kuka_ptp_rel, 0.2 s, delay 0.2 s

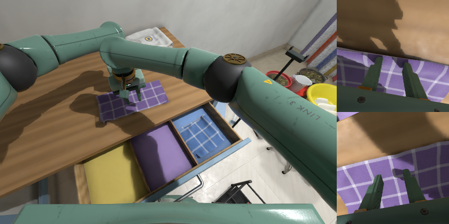R joints 91 -18 -91 50 113 -102 78, 511 139 844, 1 1 -100, -36 93 0, 36. L joints 95 20 -101 55 129 -97 -96, 611 179 818, -13 -5 -99, 37 -93 0, 36. Torso joints 254. Base. Head 0 57. Camera 172 0 1275, 54 0 -84, 0 -100 0

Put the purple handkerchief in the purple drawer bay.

L: PTP_REL {A1 -0.86, A2 -0.36, A3 0.16, A4 -0.90, A5 -0.68, A6 0.61, A7 -0.75}
